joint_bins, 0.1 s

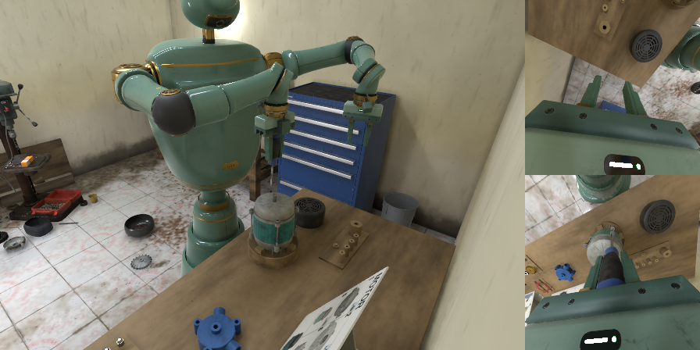R joints 93 5 -84 107 131 -118 -44, 329 44 311, 0 0 -100, -10 100 0, 29. L joints 128 68 -125 118 130 -98 16, 392 337 312, 0 0 -100, -86 -50 0, 40. Torso joints 410. Base. Camera 971 -456 676, -72 52 -47, 58 82 1

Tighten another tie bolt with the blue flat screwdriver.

121 126 134 127 130 116 90 44 128 128 128 128 128 128 128 92 128 128 128 128
